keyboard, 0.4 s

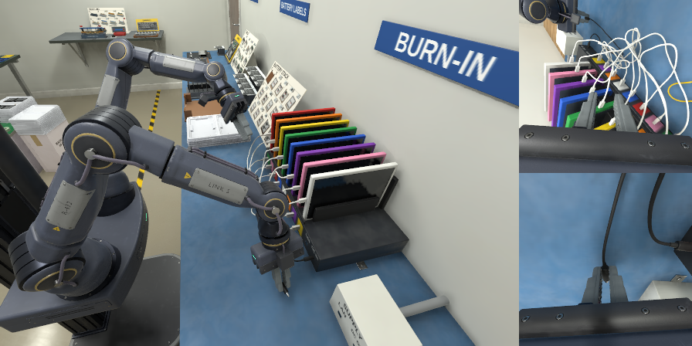R 64 567 270, 17 93 -33, 89 0 45, 10. L -36 394 670, 47 62 -63, -37 79 49, 24. Base. Camera 607, 1 64 77, 100 -1 0

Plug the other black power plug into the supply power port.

R> d9 r6 s31 q11 x4
